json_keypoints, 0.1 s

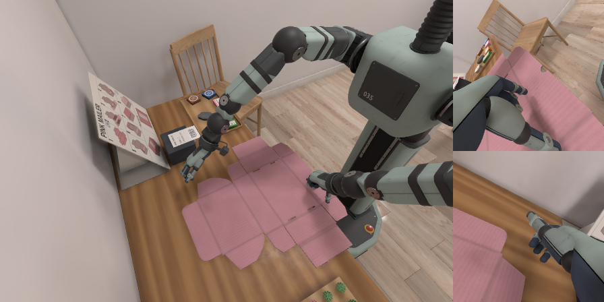R 688 -137 875, 4 35 -94, 97 -25 -5, 0, tips 54 81 67, 20 68 88, 4 71 93, -12 66 89. L 350 67 830, 0 0 -100, 0 100 0, 57, tips 13 8 104, 12 -87 105, 5 -37 63, -8 -34 56. Base. Camera 769 311 1528, -25 -60 -76, -89 45 -6
{"right": {"points": [682.8, -178.0, 987.5, 678.0, -134.0, 875.5, 697.3, -139.1, 874.5], "thumb": [54.3, 80.7, 67.1], "index": [19.5, 67.6, 88.0], "middle": [3.9, 70.9, 93.0], "ring": [-11.6, 65.7, 89.2]}, "left": {"points": [349.5, 67.3, 950.0, 349.5, 105.5, 829.9, 349.8, 28.1, 830.2], "thumb": [13.1, 8.3, 103.9], "index": [12.4, -86.8, 104.6], "middle": [5.4, -36.6, 62.5], "ring": [-8.0, -34.2, 55.9]}, "base": [0.0, 0.0, 0.000]}

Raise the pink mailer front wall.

{"right": {"points": [694.4, -172.6, 969.5, 689.7, -128.6, 857.5, 709.0, -133.7, 856.5], "thumb": [54.2, 80.7, 67.1], "index": [19.4, 68.2, 88.7], "middle": [3.9, 71.0, 93.0], "ring": [-11.6, 65.6, 89.2]}, "left": {"points": [343.5, 69.6, 932.4, 343.6, 107.7, 812.3, 343.9, 30.5, 812.6], "thumb": [13.0, 7.8, 104.5], "index": [12.5, -86.6, 104.5], "middle": [5.3, -37.3, 62.6]}, "base": [0.2, 0.0, 0.000]}
